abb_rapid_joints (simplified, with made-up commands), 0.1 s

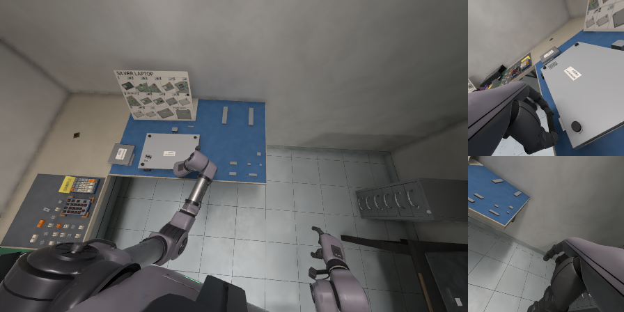R joints -52 28 136 1 -47 27, 231 -330 978, 0 0 -100, 100 0 0, 56, tips 15 -2 124, 25 95 126, 5 44 74, -11 40 66, -27 38 60. L joints 0 -4 82 -39 -96 112, 355 350 873, 1 1 -100, 36 -93 -1, 19, tips 15 -22 124, 22 -69 125, 5 -45 62, -12 -43 55, -28 -40 51. Torso joints 623. Base. Head 19 69. Camera 213 18 1710, 34 12 -93, 32 -95 0
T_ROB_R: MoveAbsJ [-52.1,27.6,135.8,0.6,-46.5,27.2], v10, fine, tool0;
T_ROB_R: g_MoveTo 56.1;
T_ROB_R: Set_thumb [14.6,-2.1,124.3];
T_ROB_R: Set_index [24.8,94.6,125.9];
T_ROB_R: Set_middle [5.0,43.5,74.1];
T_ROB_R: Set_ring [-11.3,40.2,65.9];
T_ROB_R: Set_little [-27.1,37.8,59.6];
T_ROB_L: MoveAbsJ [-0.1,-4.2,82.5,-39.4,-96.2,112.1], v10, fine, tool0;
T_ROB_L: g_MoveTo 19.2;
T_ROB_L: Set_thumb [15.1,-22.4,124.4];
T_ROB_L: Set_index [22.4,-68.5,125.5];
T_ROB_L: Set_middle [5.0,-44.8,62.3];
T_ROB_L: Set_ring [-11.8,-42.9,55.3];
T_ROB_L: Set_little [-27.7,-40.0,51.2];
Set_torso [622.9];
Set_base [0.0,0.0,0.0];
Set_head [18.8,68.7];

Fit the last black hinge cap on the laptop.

T_ROB_R: MoveAbsJ [-52.2,27.8,135.8,0.5,-46.5,27.4], v10, fine, tool0;
T_ROB_R: Set_thumb [14.8,-1.4,125.0];
T_ROB_R: Set_index [24.9,94.5,125.9];
T_ROB_R: Set_middle [5.0,43.4,73.9];
T_ROB_R: Set_ring [-11.4,40.4,65.8];
T_ROB_R: Set_little [-27.1,38.0,59.3];
T_ROB_L: MoveAbsJ [2.1,-2.7,77.6,-35.7,-98.2,119.3], v200, fine, tool0;
T_ROB_L: g_MoveTo 4.4;
T_ROB_L: Set_thumb [19.8,-48.5,116.4];
T_ROB_L: Set_index [20.4,-43.0,116.5];
T_ROB_L: Set_middle [5.0,-44.9,62.2];
T_ROB_L: Set_ring [-11.6,-42.6,55.6];
T_ROB_L: Set_little [-27.5,-40.1,51.1];
Set_base [0.0,0.1,0.0];
